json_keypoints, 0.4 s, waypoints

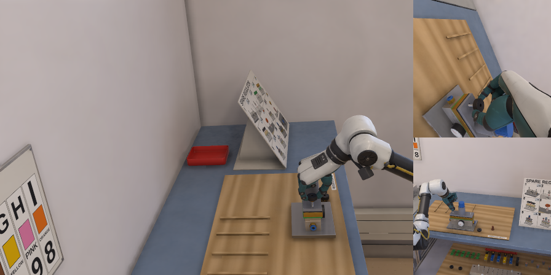R 531 -327 127, 4 -37 -93, 99 11 0, 11, tips 16 28 124, 16 62 125, 7 46 63, -10 43 56, -22 41 51. Base. Camera 737 746 776, 4 -92 -39, -99 0 -12
{"arm": {"points": [525.9, -283.2, 238.9, 515.1, -329.2, 127.5, 546.2, -325.8, 127.5], "thumb": [15.9, 27.6, 123.8], "index": [16.0, 62.2, 125.2], "middle": [6.8, 45.6, 62.8], "ring": [-10.0, 42.9, 55.8], "little": [-21.9, 41.5, 50.5]}, "base": [0.0, 0.0, 0.000]}

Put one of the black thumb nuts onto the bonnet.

{"arm": {"points": [528.1, -281.4, 230.3, 522.8, -326.9, 118.9, 542.7, -324.8, 118.9], "thumb": [17.3, 43.6, 119.0], "index": [18.4, 45.5, 119.4], "middle": [6.8, 44.8, 63.5], "ring": [-10.4, 42.3, 56.0], "little": [-21.4, 41.0, 50.8]}, "base": [0.0, 0.2, 0.000]}
